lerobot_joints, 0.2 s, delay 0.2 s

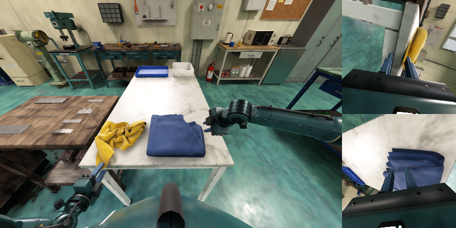R joints 80 55 -90 117 58 -61 -24, 497 -172 116, 49 21 -85, -87 0 -50, 28. L joints 38 74 -112 123 -59 -71 39, 352 314 -8, 95 0 -31, 31 0 95, 33. Torso joints 380. Base. Head 0 40. Camera 114 0 517, 77 0 -64, 0 -100 0
{"right_j1.pos": 80.0, "right_j2.pos": 55.1, "right_j3.pos": -90.3, "right_j4.pos": 117.5, "right_j5.pos": 58.2, "right_j6.pos": -61.2, "right_j7.pos": -23.5, "right_grip.pos": 25, "left_j1.pos": 38.4, "left_j2.pos": 73.8, "left_j3.pos": -111.6, "left_j4.pos": 122.8, "left_j5.pos": -59.1, "left_j6.pos": -71.0, "left_j7.pos": 38.8, "left_grip.pos": 30, "t1.pos": 379.5, "forward.pos": 0.0, "left.pos": 0.0, "turn_left.pos": 0.0, "pan.pos": -0.1, "tilt.pos": 39.9}

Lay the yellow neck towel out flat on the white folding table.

{"right_j1.pos": 79.9, "right_j2.pos": 55.1, "right_j3.pos": -90.3, "right_j4.pos": 117.5, "right_j5.pos": 58.2, "right_j6.pos": -61.2, "right_j7.pos": -23.5, "right_grip.pos": 25, "left_j1.pos": 36.5, "left_j2.pos": 72.0, "left_j3.pos": -111.3, "left_j4.pos": 120.1, "left_j5.pos": -65.6, "left_j6.pos": -76.3, "left_j7.pos": 41.7, "left_grip.pos": 12, "t1.pos": 379.5, "forward.pos": 0.1, "left.pos": 0.1, "turn_left.pos": 0.0, "pan.pos": 0.1, "tilt.pos": 39.9}
